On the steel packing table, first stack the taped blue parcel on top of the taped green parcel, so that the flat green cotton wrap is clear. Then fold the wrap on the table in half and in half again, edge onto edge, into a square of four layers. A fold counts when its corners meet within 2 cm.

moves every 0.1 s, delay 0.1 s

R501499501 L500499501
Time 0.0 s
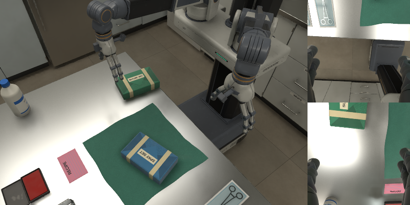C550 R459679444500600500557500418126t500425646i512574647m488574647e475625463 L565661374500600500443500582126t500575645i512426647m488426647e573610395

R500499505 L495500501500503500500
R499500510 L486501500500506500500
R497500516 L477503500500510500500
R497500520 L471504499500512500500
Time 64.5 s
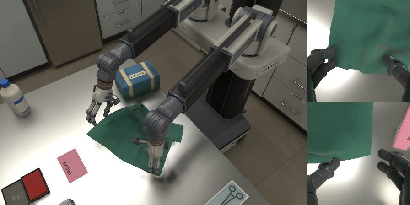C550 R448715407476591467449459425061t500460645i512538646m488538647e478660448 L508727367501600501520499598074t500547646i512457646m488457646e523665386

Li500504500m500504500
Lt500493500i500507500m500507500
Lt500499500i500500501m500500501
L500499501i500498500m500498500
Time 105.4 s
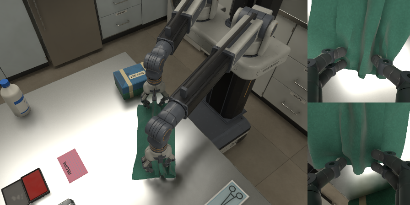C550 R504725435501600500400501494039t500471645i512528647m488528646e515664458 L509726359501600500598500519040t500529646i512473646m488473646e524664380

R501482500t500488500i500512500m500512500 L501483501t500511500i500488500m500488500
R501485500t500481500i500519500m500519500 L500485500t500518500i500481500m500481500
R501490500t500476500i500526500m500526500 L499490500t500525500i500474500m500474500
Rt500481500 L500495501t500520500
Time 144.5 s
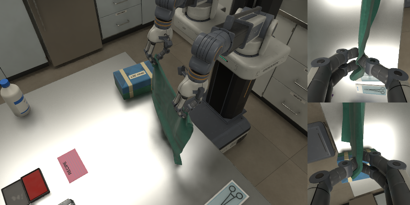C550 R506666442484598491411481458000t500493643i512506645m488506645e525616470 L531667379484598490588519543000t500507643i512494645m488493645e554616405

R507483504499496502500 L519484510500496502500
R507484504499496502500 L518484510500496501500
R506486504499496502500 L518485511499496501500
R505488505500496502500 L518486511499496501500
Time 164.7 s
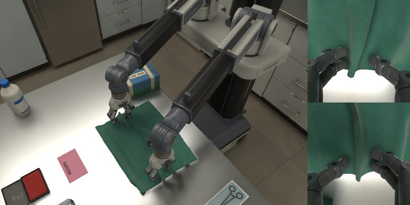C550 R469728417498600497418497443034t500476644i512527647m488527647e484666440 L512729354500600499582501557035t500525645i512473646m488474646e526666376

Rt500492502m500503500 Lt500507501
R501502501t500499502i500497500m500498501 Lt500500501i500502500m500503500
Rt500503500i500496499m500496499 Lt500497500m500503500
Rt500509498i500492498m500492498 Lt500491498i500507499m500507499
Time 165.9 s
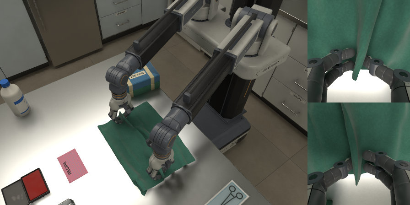C550 R469729417498600497418497443010t500488642i512514644m488515644e484667440 L512729354499600499582501557009t500512642i512486644m488486644e526667376

Lt500504502i500498502
hold
Rt500495502i500502501m500502501 Lt500504502i500498501m500498501
R500502501t500497503i500501502m500500502 L500502500i500499502m500500502
Rt500499501i500499500m500500501 Lt500501501i500500501m500500501
Rt500504499i500496499m500497499 Lt500495499i500504499m500504499
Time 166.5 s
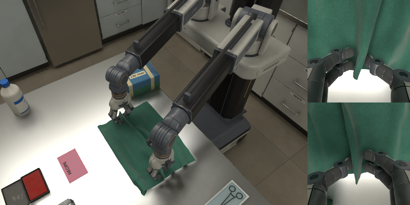C550 R469728417498600497418497443011t500487644i512514646m488515646e484667440 L512729354499600499582501557011t500514644i512486645m488486646e527667376

Rt500507498i500493498m500494498 Lt500491497i500506498m500506498
Rt500504499i500495499m500496499 L501502501t500493498i500505499m500505499
Ri500498500m500498500 Lt500498500i500502500m500502500
R501501501t500498502 Lt500502501i500499501m500499501
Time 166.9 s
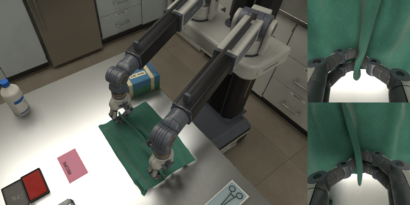C550 R469729417498600497418497443000t500492642i512509644m488510644e484667440 L512729354499600499582501557000t500507642i512491644m488491644e526667376

Rt500497502i500502501m500502502 Lt500503502
Rt500496502m500503502 Lt500504502i500497502m500498502
Rt500496502i500502501 Lm500497502
Ri500502501
Rt500500501i500499501m500500501 Lt500499500i500500501m500500501
Rt500503499i500496499m500497499 Lt500496499i500503499m500503499
Rt500507497i500493497m500494498 Lt500492497i500506498m500506498
Rt500507497m500494498 Lt500492497i500506498m500506498
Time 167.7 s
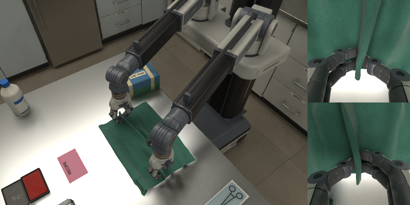C550 R469729417498600497418497443000t500492643i512509645m488510645e484667440 L512729354499600499582501557000t500508643i512491645m488491645e527667376

Ri500495498
Li500505499
Rm500496499
Rt500506498 Lm500505498
Ri500494498 Lt500493497
R500500501
R500499501 L500499501
R500496501 L500497501
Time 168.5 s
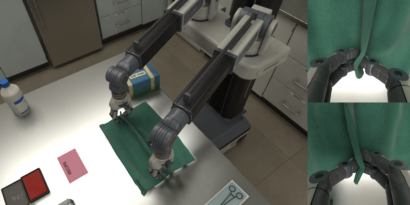C550 R469729417498600497418497443000t500494643i512508645m488507644e484667440 L512729354499600499582501557000t500506643i512493644m488493644e527667376

R500493501m500495499 L500494501i500505498
R500490501i500493498 L500491501m500506498
R501489501t500507497 L500489501
R501490501m500495498 L501490501
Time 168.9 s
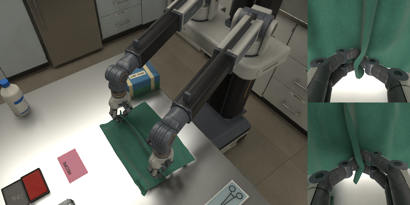C550 R469726417498600497418497443000t500494643i512507645m488506645e484665440 L512727354500600499582501557000t500506643i512493645m488493644e526665376

R501493501i500493497
Rt500508497
L500498500
hold
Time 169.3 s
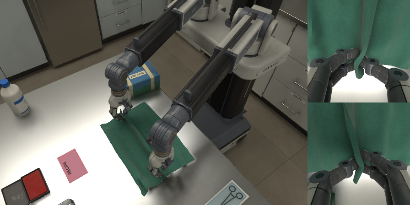C550 R469725417498600497418497443000t500494643i512507645m488506645e484663441 L512725354500600499582501557000t500506643i512493645m488493645e527664376

Ri500492497m500494498
hold
R501498501t500508496
R501496501 L500495502
R501494501 L500492502
R500491501 L500489502
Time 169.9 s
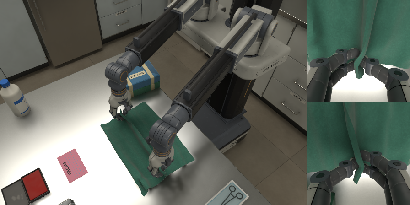C550 R469724417498600497418497443000t500494644i512507646m488506645e484663441 L512724354500600499582501557000t500506643i512493645m488493645e526663376

R500490501 L501488501
R500488501 L501487501
R500487502 L501486501
R501485501 L501484502
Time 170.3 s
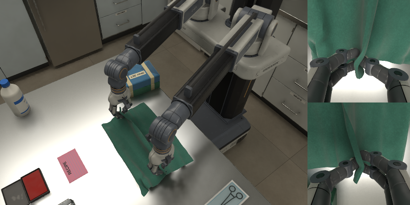C550 R469720417498600497418497443000t500494644i512507646m488506645e484660440 L512720354500600499582501557000t500506643i512493645m488493645e526660376

R501484501 L501483502
R502483501 L501482501
R502482502 L501481501
R502480502 L502480501
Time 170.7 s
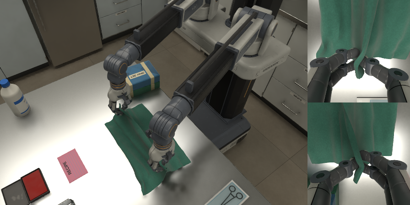C550 R470714417498600497418497443000t500494644i512507646m488506645e485655441 L512714354500600499582501557000t500506643i512493645m488493645e527654376

R502479503 L502479503
R502479503 L502479503
R502478503 L501478503
R502478503 L501478502
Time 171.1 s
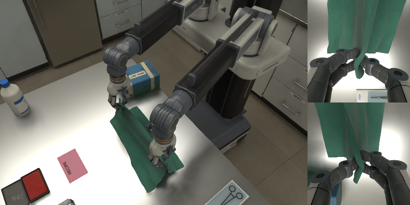C550 R470706418498600497418497443000t500494644i512507646m488506645e485648441 L513706355499600499582501557000t500506643i512493645m488493645e527648377

R502477504500501500500 L500477502500501500500
R502477505500504501500 L499476502499504502500
R503477506500506503500 L499477503499507503500
R505477506499508504500 L499478503499509504500
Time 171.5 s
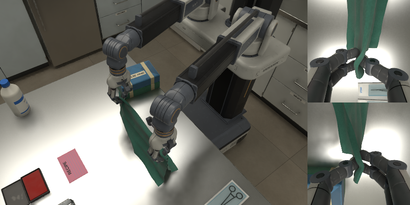C550 R471698419497600497416496446000t500494644i512507646m488506645e486641442 L512697355498600498584503555000t500506643i512493645m488493645e527640377

R506478506499510505500 L498480503499510505500
R507481508499511505500 L497482503498510505500
R508482511499511504500 L495482504498510505500
R509484514499510504500 L493483505498511505500
